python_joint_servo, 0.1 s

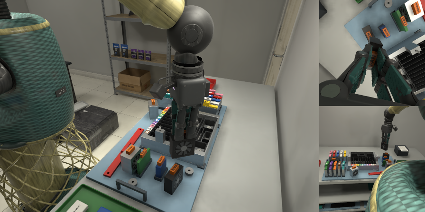R joints 152 8 7 101 -13 -53 -17, 742 -218 1075, 0 0 -100, -48 88 0, 12. Torso joints 580. Base. Camera 784 -605 1372, -22 83 -51, 97 25 -1
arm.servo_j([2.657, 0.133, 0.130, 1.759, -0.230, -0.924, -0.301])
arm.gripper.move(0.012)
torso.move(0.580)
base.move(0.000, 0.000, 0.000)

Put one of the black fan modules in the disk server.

arm.servo_j([2.648, 0.144, 0.185, 1.756, -0.261, -0.931, -0.388])
arm.gripper.move(0.000)
